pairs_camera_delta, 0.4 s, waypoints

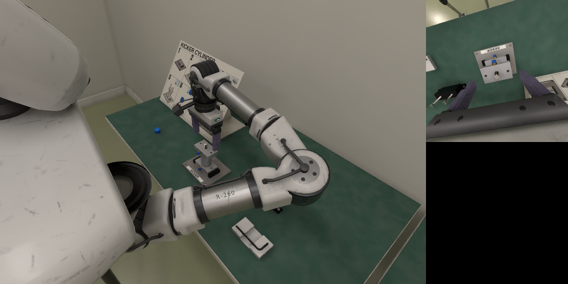R -24 -13 807, -1 75 66, -62 -53 59, 95. Base. Camera 669, 1 -75 -66

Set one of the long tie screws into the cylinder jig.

position x=+22 y=-10 z=-26 rotation rx=-0.3 ry=+8.5 rz=+7.8 grip=-11 | base forward=+0 left=+1 turn_left=+0.0
